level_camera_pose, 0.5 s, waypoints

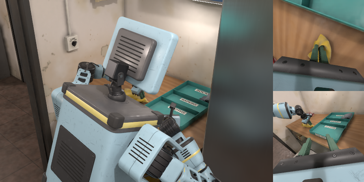R 144 784 1217, 0 27 96, 100 0 0, 50. L 40 938 1668, 23 92 31, -54 39 -75, 6. Base. Camera 969, 0 47 88, 100 0 0
R536696554500527596600500500050 L510734667523592531446539425006 B500500500

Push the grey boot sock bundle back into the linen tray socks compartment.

L510733667523592531446539425038
